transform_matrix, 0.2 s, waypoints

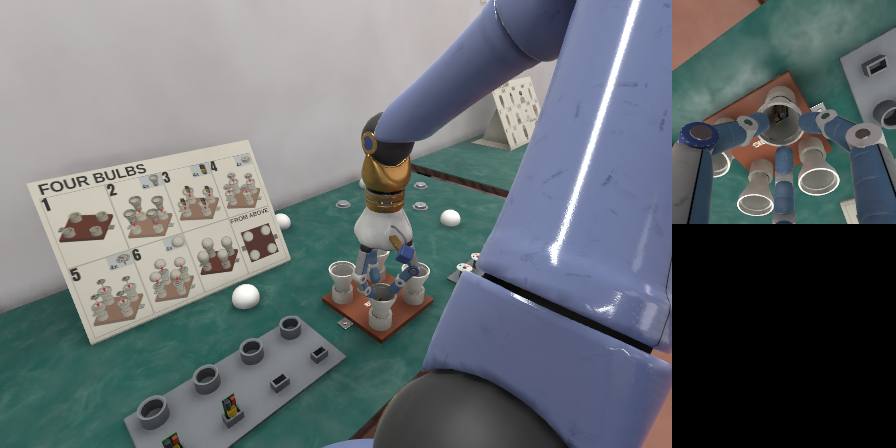R 364 -257 104, 0 0 -100, 84 54 0, 31, tips 0 -24 146, 21 12 146, -20 12 146. Base. Camera 24 125 491, 68 -57 -47, -65 -76 -2
matrix: -0.536 0.844 0.002 0.364 0.844 0.536 0.001 -0.257 0.000 0.003 -1.000 0.104; gripper: 0.031; thumb: 0.000 -0.024 0.146; index: 0.021 0.012 0.146; middle: -0.020 0.012 0.146
base: 0.000 0.000 0.000

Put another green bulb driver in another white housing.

matrix: -0.537 0.844 -0.002 0.364 0.844 0.537 -0.001 -0.234 0.000 -0.002 -1.000 0.114; index: 0.020 0.011 0.146; middle: -0.020 0.011 0.146
